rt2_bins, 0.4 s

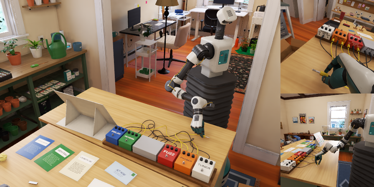R 392 -394 45, 31 22 -93, 57 -82 0, 2, tips 15 35 125, 16 59 126, 6 44 65, -10 42 58, -22 41 53. Base. Camera 1366 -1306 1051, -80 37 -48, 42 91 0

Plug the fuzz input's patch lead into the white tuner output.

0 131 119 137 129 129 97 255 128 128 128 128 128 128 128 128 128 128 128 128 128 128 128 128 128 128
